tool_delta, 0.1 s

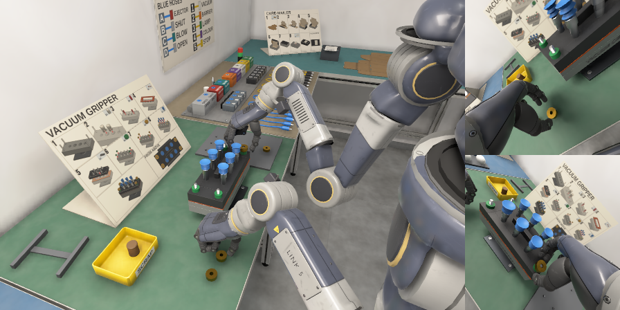R 34 478 724, 0 100 0, -100 0 -2, 36, tips 15 21 124, 24 72 126, 6 72 125, -10 40 66, -21 39 59. L -27 566 433, 0 100 0, 92 0 -39, 37, tips 15 -21 125, 24 -73 126, 6 -73 126, -10 -40 66, -22 -39 59. Base. Camera 1411, 0 57 82, 100 0 0

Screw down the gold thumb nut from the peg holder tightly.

R499500499500500481501t500500500i500501499m500501500r500500499l500500499 L500500500500500500501t500500500i500500500m500500500r500500499l500500500 B500500500
